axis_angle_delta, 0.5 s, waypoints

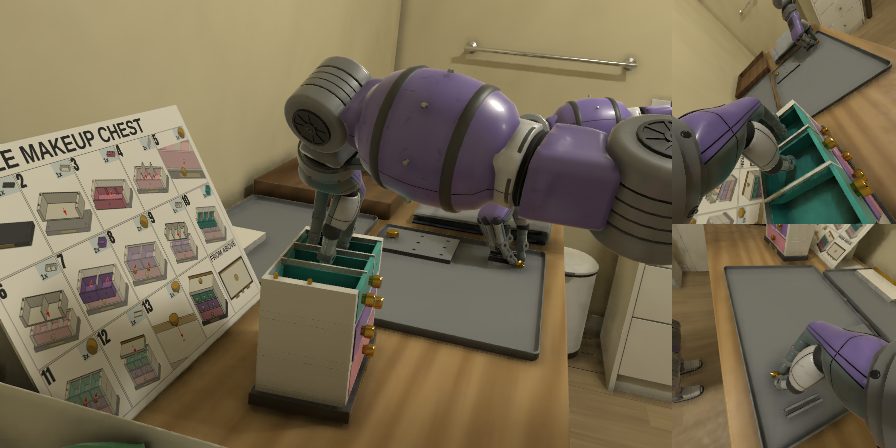R 476 -341 23, -37 6 -93, 65 73 -22, 0, tips 14 33 125, 16 54 124, 7 44 67, -10 42 59. L 692 104 137, 12 1 -99, -7 100 0, 24, tips 15 -27 124, 21 -66 125, 4 -66 125, -13 -67 122. Base. Camera 499 814 426, 24 -92 -32, -95 -28 9

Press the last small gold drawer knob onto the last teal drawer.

right position: -0.3 0.5 -0.1; rotation: 0.87 0.37 -0.31 0.2; gripper: 0.1; thumb: 0.3 0.7 -0.2; index: 0.0 -0.2 -0.1; middle: 0.0 0.0 0.0; ring: 0.0 0.0 0.0
left position: 0.0 0.0 0.0; gripper: 2.4; thumb: 0.0 0.0 0.0; index: 0.0 0.0 0.0; middle: 0.0 0.0 0.0; ring: 0.0 0.0 0.0
base: 0.0 0.0 0.0
